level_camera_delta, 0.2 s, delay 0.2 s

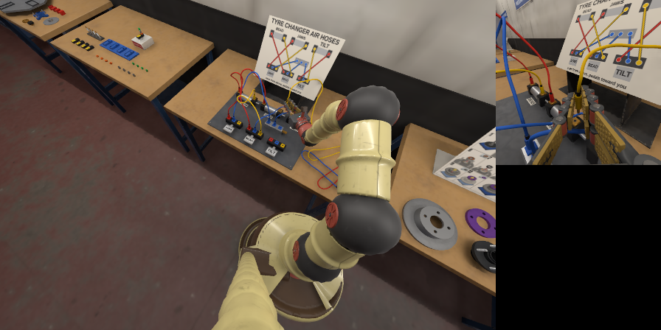R 224 702 700, -25 19 95, 96 -2 26, 12. Base. Camera 858, 0 91 42, 100 0 0

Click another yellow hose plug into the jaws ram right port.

R494516500501499498488 B500500500
